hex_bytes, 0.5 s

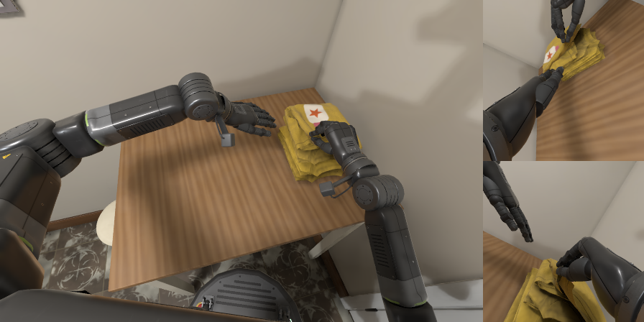R 205 452 406, -25 66 71, -11 -75 66, 0, tips 16 39 126, 22 52 126, 4 51 126, -13 47 122, -28 48 110. L -1 467 412, -7 99 15, -89 0 -45, 30, tips 55 -104 74, 27 -144 97, 5 -153 102, -18 -145 97, -40 -122 85. Base. Camera 583, 0 82 58, 100 1 0

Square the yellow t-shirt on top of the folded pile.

8F16FA85D79874F7C9FFF800800800800800800800800800800800800800800800800800800800800800AFA800800800800800800800800800800800800800800800800800800
